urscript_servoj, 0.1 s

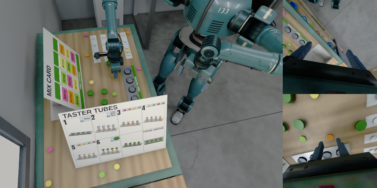R joints 91 46 -111 93 -91 69 87, 484 -244 64, 0 0 -100, -64 -77 0, 41. L joints 115 39 -103 113 -71 86 -109, 396 129 265, 0 0 -100, 0 100 0, 110. Torso joints 430. Base. Camera 936 207 945, -44 -25 -86, -63 78 9
servoj([1.5798, 0.7978, -1.9452, 1.6253, -1.5830, 1.1996, 1.5198]) # right
rq_move(160) # right
servoj([2.0091, 0.6732, -1.7935, 1.9694, -1.2360, 1.4949, -1.8948]) # left
rq_move(0) # left
set_torso([0.430])
set_base([0.000, 0.000, 0.0000])

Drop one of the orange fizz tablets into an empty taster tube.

servoj([1.5711, 0.7951, -1.9475, 1.6205, -1.5889, 1.1910, 1.5208]) # right
